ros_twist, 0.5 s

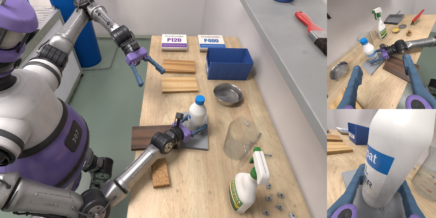R 665 123 64, 71 67 -19, 69 -73 0, 72. L 465 196 256, 62 -62 -49, -71 -71 0, 100. Camera 532 -440 779, -2 66 -75, 100 3 0

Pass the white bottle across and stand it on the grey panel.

right_twist: {linear: {x: 0.000, y: 0.000, z: 0.000}, angular: {x: -0.01, y: 0.00, z: 0.00}}
right_gripper: {position: 0.100}
left_twist: {linear: {x: 0.000, y: 0.000, z: 0.000}, angular: {x: 0.00, y: 0.00, z: 0.00}}
left_gripper: {position: 0.100}
